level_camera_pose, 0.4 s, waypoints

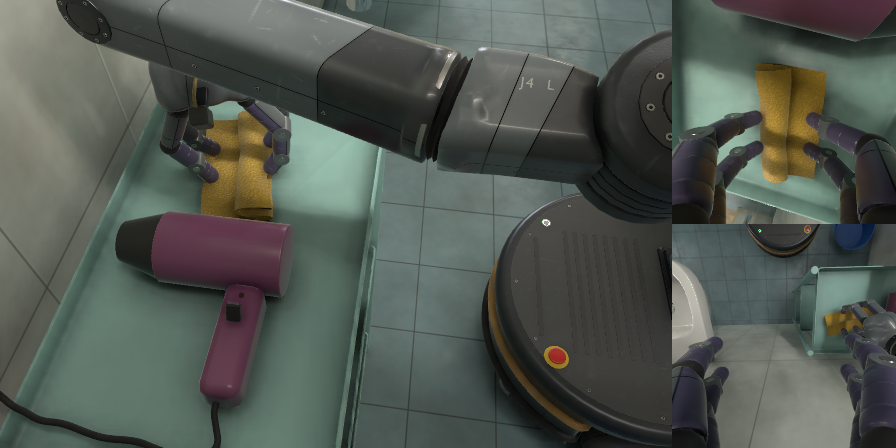R -86 255 729, 0 100 0, -15 0 -99, 151, tips 22 -87 176, 22 87 176, -22 87 176, -22 -87 176. L -121 528 493, 12 99 1, -99 13 -7, 54, tips 22 37 176, 22 -37 176, -22 -37 176, -22 36 176. Camera 1356, -1 81 59, 100 1 0
R479564432500600500485500401151t500500500i500500500m500500500r500500500 L470632373512599501401513493054t500500500i500500500m500500500r500500500

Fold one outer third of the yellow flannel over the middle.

R478564432 L469633373515599501401515493017t500484497i500521496m500521496r500479496
